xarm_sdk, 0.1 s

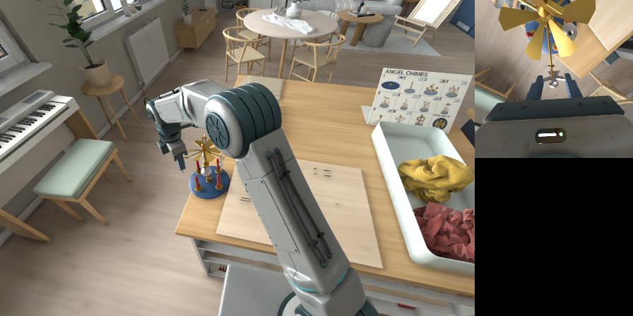R 456 456 206, 0 0 -100, -72 -70 0, 43. Base. Head 10 48. Camera 1 164 783, 66 12 -74, 17 -99 0
arm.set_servo_cartesian([456.3, 455.9, 206.4, 179.7, 0.1, -45.7])
arm.set_gripper_position(330)
base.move(0.0, 0.0, 0.0)
head.move(9.9, 48.1)

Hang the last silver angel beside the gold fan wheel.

arm.set_servo_cartesian([461.1, 451.9, 206.2, 179.7, 0.1, -45.7])
arm.set_gripper_position(255)
base.move(0.0, 0.1, 0.0)
